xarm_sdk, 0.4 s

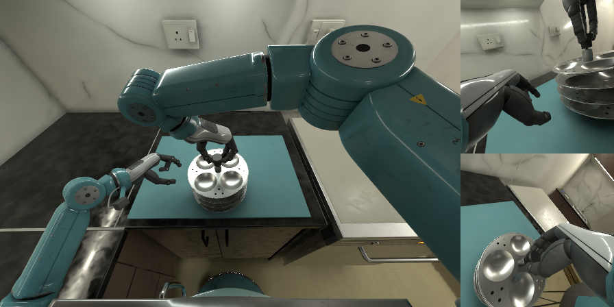R 420 35 189, 0 0 -100, 24 -97 0, 25, tips 15 25 124, 24 65 125, 6 65 125. L 446 185 84, 22 -58 -79, -87 24 -42, 25, tips 16 -19 125, 16 -74 126, 6 -43 74. Base. Head 0 48. Camera 148 0 508, 67 0 -74, 0 -100 0
right.set_servo_cartesian([419.9, 34.8, 188.6, 179.8, -0.1, 13.8])
right.set_gripper_position(219)
right.move_thumb(15.4, 25.4, 124.3)
right.move_index(23.8, 65.0, 125.4)
right.move_middle(6.0, 65.3, 125.2)
left.set_servo_cartesian([445.6, 185.3, 83.6, -151.7, -26.8, -119.0])
left.set_gripper_position(222)
left.move_thumb(15.5, -18.7, 124.6)
left.move_index(15.6, -74.3, 125.9)
left.move_middle(6.2, -43.2, 74.1)
base.move(0.0, 0.0, 0.0)
head.move(0.0, 48.0)

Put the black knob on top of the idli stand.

right.set_servo_cartesian([420.0, 34.8, 188.6, 179.8, -0.1, 23.3])
right.set_gripper_position(236)
right.move_thumb(15.4, 24.1, 124.4)
right.move_index(23.9, 66.4, 125.6)
right.move_middle(6.0, 66.6, 125.4)
left.set_servo_cartesian([445.7, 185.4, 83.3, -151.8, -26.8, -119.0])
left.set_gripper_position(221)
left.move_thumb(15.6, -18.8, 124.6)
left.move_index(15.5, -74.2, 125.9)
left.move_middle(5.7, -43.9, 74.0)
